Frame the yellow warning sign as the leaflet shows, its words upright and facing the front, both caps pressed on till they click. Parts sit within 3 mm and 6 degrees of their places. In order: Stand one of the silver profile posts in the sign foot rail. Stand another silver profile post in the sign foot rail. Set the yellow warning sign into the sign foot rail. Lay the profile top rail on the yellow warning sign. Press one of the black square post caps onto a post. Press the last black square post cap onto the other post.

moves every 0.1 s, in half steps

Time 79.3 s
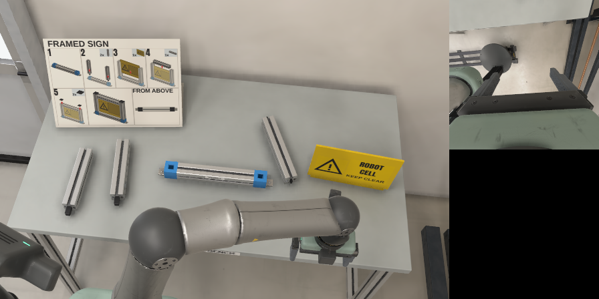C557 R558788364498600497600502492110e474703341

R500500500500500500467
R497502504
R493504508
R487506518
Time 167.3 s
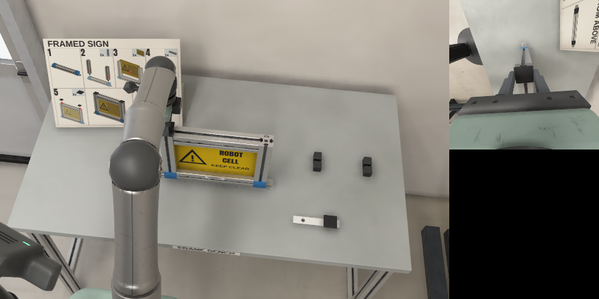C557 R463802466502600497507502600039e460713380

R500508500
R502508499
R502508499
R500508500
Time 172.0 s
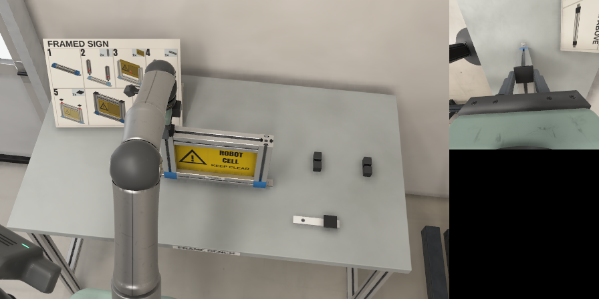C557 R463805466502600498507502600039e460713381

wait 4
R503538501
R503532501
R503524501
R503516501
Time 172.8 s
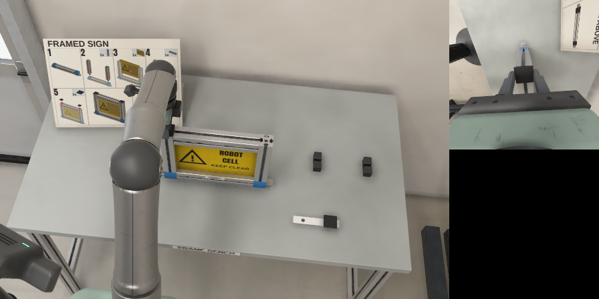C557 R463805466502600498507502600039e460713381

R501510502
R500504500
R500502500
R500498500
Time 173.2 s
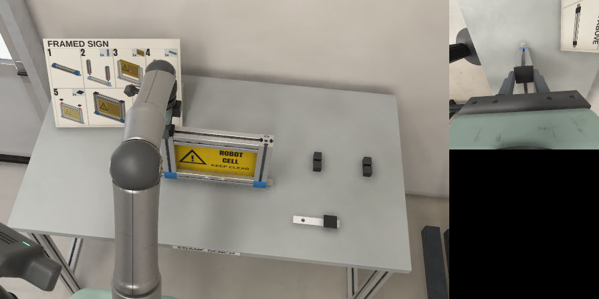C557 R463805466502600498507502600039e460713381

R501496502
R500494500
hold
hold
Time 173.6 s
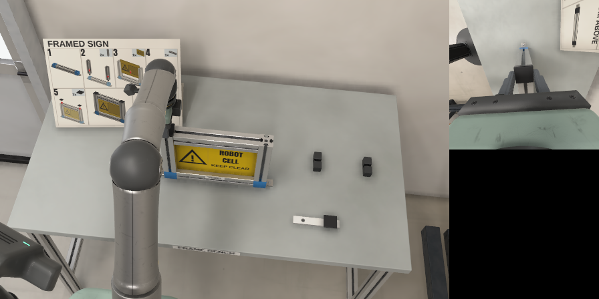C557 R463804466502600498507502600039e460713380

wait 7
R500496500
R502492499
R502488499
R501486502
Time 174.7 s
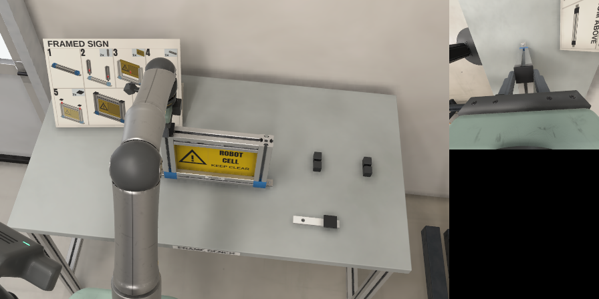C557 R464803466502600498507502600039e460713380

R499490503
R500496500
hold
hold
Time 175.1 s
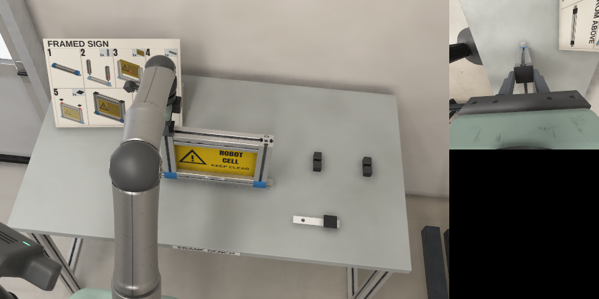C557 R464801466502600498507502600039e460712380

R500500500
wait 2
R500502500
R500504500
R500506500
R500506500
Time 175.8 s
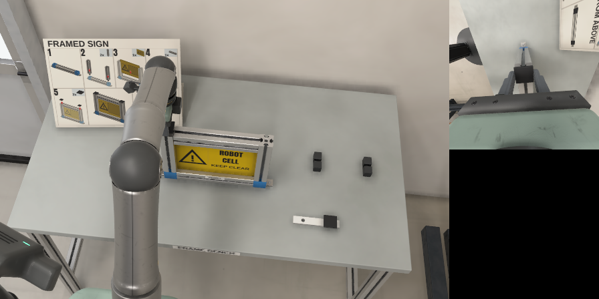C557 R464802466502600498507502600039e460712380

R500506500
R500508500
R500508500
R501508502
